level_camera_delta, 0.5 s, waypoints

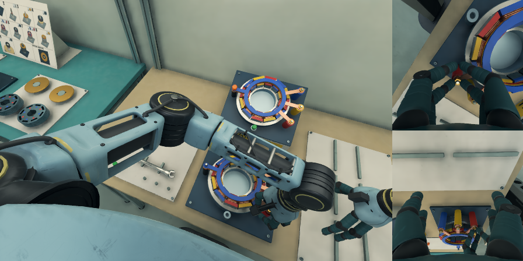R 379 544 98, -24 97 10, -38 0 -92, 112, tips 19 -66 132, 19 66 131, -19 66 131, -19 -66 131. L 198 562 97, -8 100 -2, -28 0 96, 1, tips 19 10 130, 19 -7 129, -19 -11 130, -19 12 130. Base. Camera 1531, 0 83 55, 100 0 0

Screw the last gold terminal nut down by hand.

R499500500500500499500t500500500i500500500m500500500r500499500 L499502508500552500499i500500500m500504499r500495498 B500500500
